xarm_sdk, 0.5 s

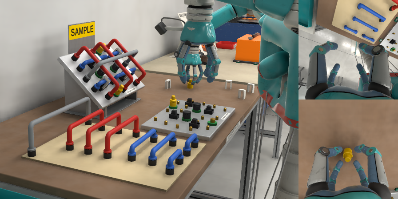R 314 -582 27, 0 0 -100, -24 97 0, 43, tips 0 -28 123, 29 0 123, 0 29 123, -29 0 123. L 398 299 253, 0 -1 -100, 71 -71 0, 70, tips 0 42 123, 41 0 123, 0 -42 123, -41 0 123. Base. Camera 520 1317 477, -1 -96 -27, -100 0 3
right.set_servo_cartesian([313.6, -582.2, 26.8, -180.0, -0.3, -166.2])
right.set_gripper_position(290)
right.move_thumb(0.0, -28.0, 123.2)
right.move_index(28.8, 0.0, 123.0)
right.move_middle(0.0, 28.5, 122.9)
right.move_ring(-28.7, 0.0, 122.8)
left.set_servo_cartesian([398.3, 299.1, 252.7, 179.8, 0.3, 44.9])
left.set_gripper_position(471)
left.move_thumb(0.0, 41.8, 123.2)
left.move_index(41.5, 0.0, 123.2)
left.move_middle(0.0, -41.5, 123.2)
left.move_ring(-41.5, 0.0, 123.2)
base.move(0.0, 0.0, 0.0)

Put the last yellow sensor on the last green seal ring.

right.set_servo_cartesian([314.2, -583.1, 18.9, -179.9, -0.2, -166.2])
right.set_gripper_position(241)
right.move_thumb(0.0, -23.5, 123.2)
right.move_index(24.3, 0.0, 123.0)
right.move_middle(0.0, 24.5, 123.0)
right.move_ring(-25.2, 0.0, 122.8)
left.set_servo_cartesian([398.3, 299.0, 252.8, 179.8, 0.3, 44.9])
left.set_gripper_position(470)
left.move_thumb(0.0, 41.3, 123.5)
left.move_index(42.1, 0.0, 122.8)
left.move_middle(0.0, -42.1, 122.8)
left.move_ring(-42.1, 0.0, 122.8)
base.move(-0.1, 0.0, 0.0)
